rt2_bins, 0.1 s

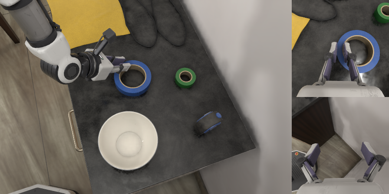R 615 -317 202, 51 54 -67, 75 -66 4, 96. L 572 432 38, 68 25 -69, 34 -94 0, 16. Camera 500 64 644, 16 37 -92, 95 -32 3

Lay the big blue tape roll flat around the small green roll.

0 128 128 128 128 128 128 0 129 128 133 128 128 128 254
